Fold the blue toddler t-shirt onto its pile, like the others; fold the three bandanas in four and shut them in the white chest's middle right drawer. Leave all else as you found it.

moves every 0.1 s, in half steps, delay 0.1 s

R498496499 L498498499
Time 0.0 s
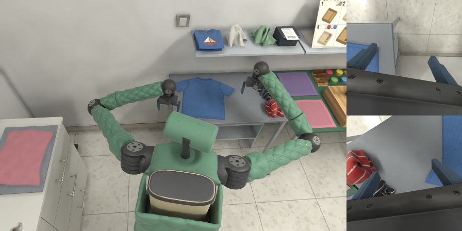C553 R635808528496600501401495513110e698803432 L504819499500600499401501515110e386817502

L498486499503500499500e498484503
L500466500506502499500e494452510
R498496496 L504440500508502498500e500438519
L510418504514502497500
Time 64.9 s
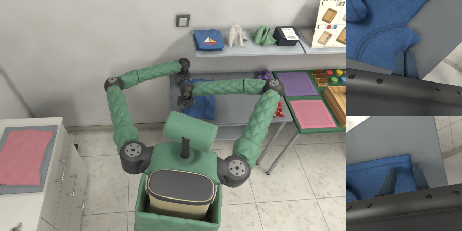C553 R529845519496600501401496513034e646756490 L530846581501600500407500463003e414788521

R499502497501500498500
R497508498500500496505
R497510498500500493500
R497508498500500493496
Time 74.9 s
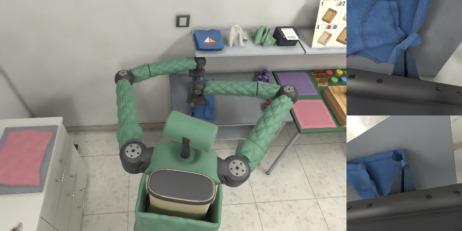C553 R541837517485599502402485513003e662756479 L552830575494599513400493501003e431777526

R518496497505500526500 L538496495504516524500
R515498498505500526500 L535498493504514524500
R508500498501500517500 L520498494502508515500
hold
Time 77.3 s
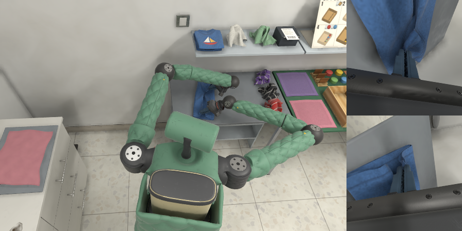C553 R555844516421561512440421507003e697790437 L578844569441570539437429532003e491758523

L497496498
hold
hold
hold
R495498497 L497498498
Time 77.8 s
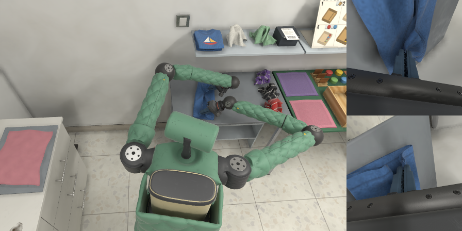C553 R555844516421560512440420507003e698791437 L578844569441570540437429532003e492758522

R492496498 L496498500
hold
hold
hold
R504492498500500500513 L506492494500500500515
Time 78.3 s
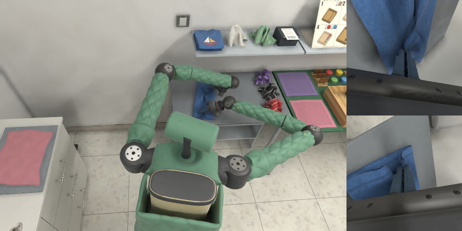C553 R555844516421560512440420507003e697791437 L578844569441570540437429532003e491758523

R511488497498500499518 L515488491500500500520
R526482495498502496500 L523484481499502494500
R537480493497504493518e512482477 L525482475497506489503
R536478492495508490500e509476482 L515480476498510485500
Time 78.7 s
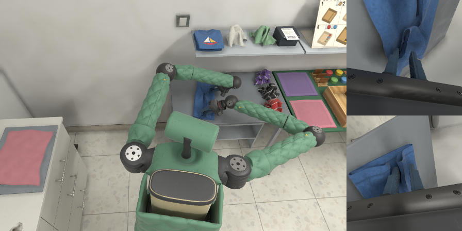C553 R559842515422562512439421509022e699790435 L582842566443572540435431533024e493758522

R528480493492510486500 L504484482497512482500
R522482495493510484500 L499486486496512479500e463498507
R518482494493508484503 L501486487495512478500
R519484493492508486500 L503482488495514478500
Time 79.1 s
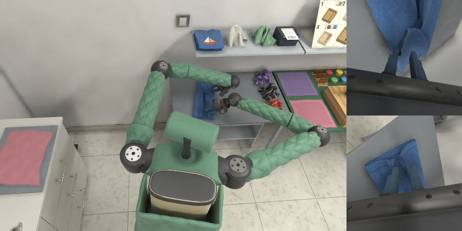C553 R565838514430570514432428517025e701784431 L583839562457580542430441540024e485755523

R516484493492510486500 L501484487496514479503
R514484492492510486500 L500484488496512479500
R511484493493510484503 L499486490496512476500
R510486492492510486500 L501488491496512476500
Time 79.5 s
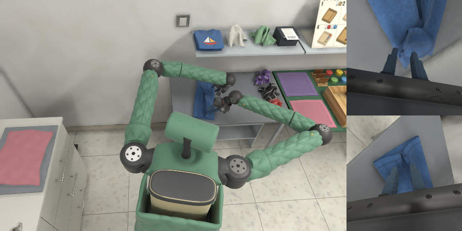C553 R569835513438577514427437526028e701779430 L584835560475587543426454549027e474754525

R505488491491510485500 L500488493496512479503
R505488491491510485500 L499488494496512479500e457512504
R502490492494508487500 L497490498495512481500e462518505
R501492494496504491500 L498492496498508487500e479518504
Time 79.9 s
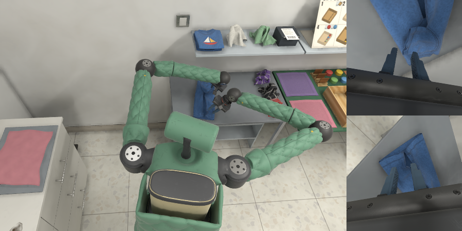C553 R571833511448584513423447535028e700775433 L584833558493591542425468557030e463756526

R499496497498502496505
L501496498
hold
hold
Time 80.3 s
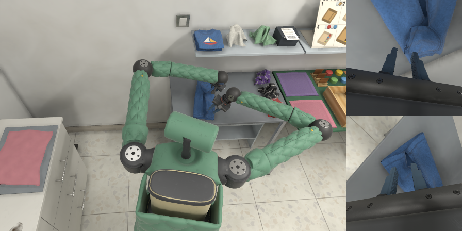C553 R571832511450586513422449537033e699773434 L584832558498591542425471559030e459757527

R497498498501500498497
hold
R498496499
hold
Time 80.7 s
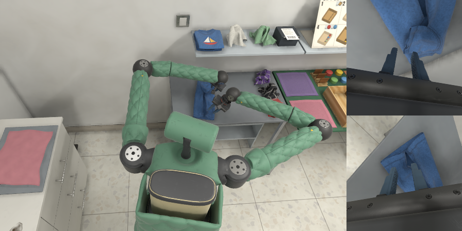C553 R571832511451586513422450537030e699773434 L584832558497591542425471559030e459757527

hold
R499498497497506501500 L484496495497506501500
R503498495494512499505e499494502 L469494493496512500504
R506498494489518498500 L453492492493518500500
R508496495486524496500 L442492488490524501500
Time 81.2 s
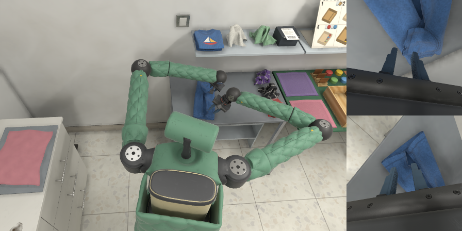C553 R572833510452586513424451542033e699772434 L581832558499592540427472563030e455757527

R509498494486528496500 L442494483490526501500e434508497
R509500494486528496500 L444496477490528501500e438506494
R509500494485528498500 L449494473490528501500
R506500494485526498500 L451496472490526501500
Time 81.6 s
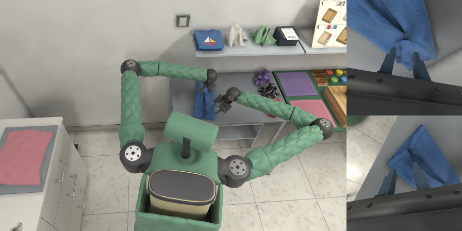C553 R574833509456589513433458561035e699770433 L568831554505594533441476577034e440757526

R503498495486526496500 L455496470490526501500
R501498494484526495500 L459498468490526501504
R501498494484528495500 L465498465490526501500
R501500494486528496505 L469498462492526502500
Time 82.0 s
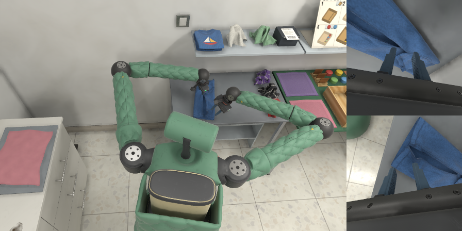C553 R575833508461591511446467577035e699770434 L557830548511596525458482589034e427759523

R500500493488528497500 L477498460493524500500e477510495
R499500494490530496500 L482498456496524500500e482508496
R498500496494530494500 L484498450497524501500e482508496
R495502497494530494500 L482500442498524499500e475512494
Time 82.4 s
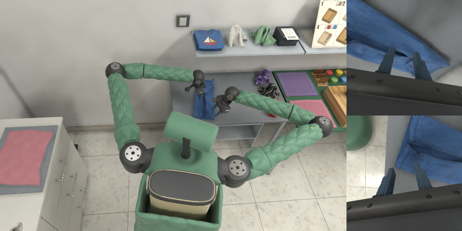C553 R575833508465593511464476590040e698768435 L551830539514597518476486596038e419759522

R492502498496530495500 L482502437499524497500e475516494
R492504498496530495500 L482504435499524497504e474512493
R495506497496530495500 L484508434498524499500
R495506497496530495500e488490519 L488508436498524499500
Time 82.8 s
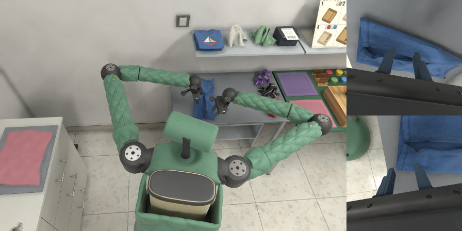C553 R574835507472595514485481597040e697767438 L546831526518597514494487599038e413760520

R494508499496528495500 L489510442498522499500
R492512498496526495500 L489516449497520498500
R492526498498520496500 L493534454496514500500
R492536498499514497500 L496546460497508501500
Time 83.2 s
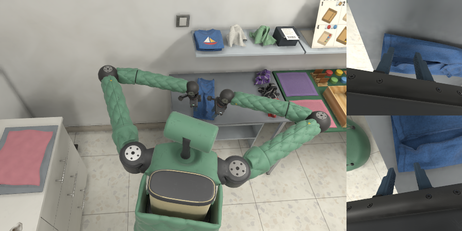C553 R573837507479596516506484599040e695765441 L543834514521597510511488599042e409763519

R494536499499508497500 L500546469497504501503e507530507
R496530500501506498500 L501540479497504501500e510524506
R498514499 L500520488
L499504494500500500495
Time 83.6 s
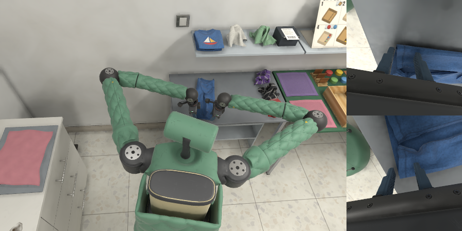C553 R572845508481597518513485598040e694768444 L543844508521598507515490598045e411768520

hold
R497496498
L498498499
R498498499
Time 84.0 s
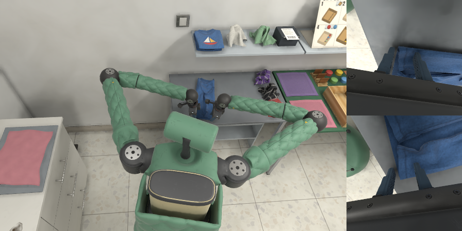C553 R572846507481597518513484598040e694768444 L543845508521598507515490598040e411769520

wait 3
L498498499
R498500499 L498500499
R497502501 L498502499
R496502500 L501502498
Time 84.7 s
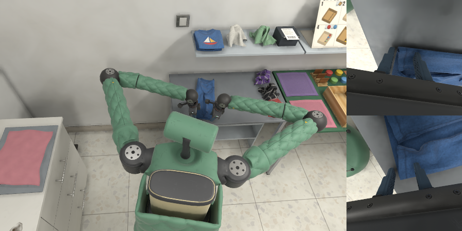C553 R572846508481597518513484598040e694768444 L543845508521598506515490598040e411769520

R497502498 L501502498
L498502499
R498500499 L498502499
R497502501 L499502497
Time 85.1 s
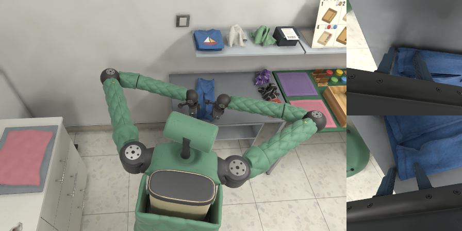C553 R572847508481597518513484598040e693769445 L543846508521598507515490598040e411770520

R497502501500500500495 L500502500498500499495
R498502503 L501502503
R499502506500500500490 L500502504500500500490
R499502506 L500502507
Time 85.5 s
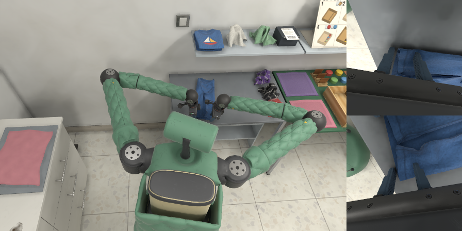C553 R572847508481597517513485598035e693769445 L543846508521598505516491598039e411770520

R499500506501500498494 L501500506501500498494
R498500508 L500500507
R499500506502500501495 L500500507503500499495
R500500504 L500500507
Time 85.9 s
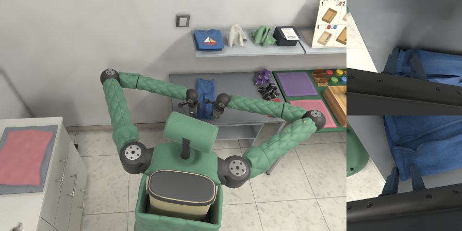C553 R572847509482597517513485598025e693769446 L543846509521598505516491598025e411770520

R500498504500500500494 L501500506500500500494
R499500506 L499500506
R497500505500500500496 L499498506501500498495
R498500503 L500500504
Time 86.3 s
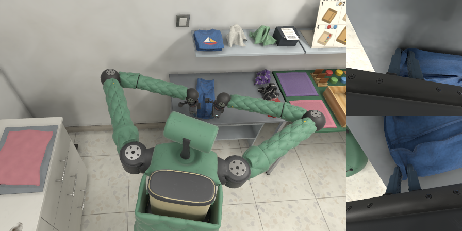C553 R572847511482597517513485598014e693769446 L544847511521598505516491598015e411770520

R499500502500500500496 L501500503500500500497
R498500503 L498500503
hold
R499500502 L497500501
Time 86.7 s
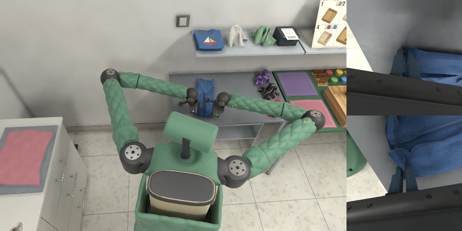C553 R572847512481597518513485598008e692769446 L544846512521598506516491598008e411771520

hold
L498502499
hold
L498500499
R498502499
hold
R498500499
L498502499
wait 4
L498500499
R498502499
hold
